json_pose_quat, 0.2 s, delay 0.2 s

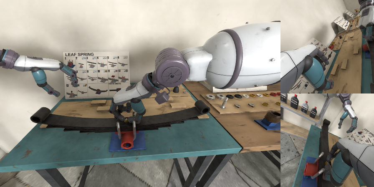R 575 24 95, 3 7 -100, 36 93 7, 4, tips 24 41 133, 28 74 135, 9 56 79. L 718 298 169, 17 -20 -97, -63 73 -26, 57, tips 21 -19 153, 30 -97 155, 6 -96 155. Base. Head -4 31. Camera 269 -6 396, 85 -6 -52, -7 -100 0
{"right": {"position": [0.575, 0.024, 0.095], "rotation": [0.006, 0.186, 0.982, 0.035], "gripper": 0.004, "thumb": [0.024, 0.041, 0.133], "index": [0.028, 0.074, 0.135], "middle": [0.009, 0.056, 0.079]}, "left": {"position": [0.718, 0.298, 0.169], "rotation": [0.046, -0.345, 0.929, -0.124], "gripper": 0.057, "thumb": [0.021, -0.019, 0.153], "index": [0.030, -0.097, 0.155], "middle": [0.006, -0.096, 0.155]}, "base": [0.000, 0.000, 0.000], "head": [-0.070, 0.542]}

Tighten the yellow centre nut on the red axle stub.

{"right": {"position": [0.575, 0.024, 0.094], "rotation": [0.007, 0.186, 0.982, 0.034], "gripper": 0.006, "thumb": [0.024, 0.039, 0.133], "index": [0.027, 0.077, 0.135], "middle": [0.009, 0.055, 0.086]}}
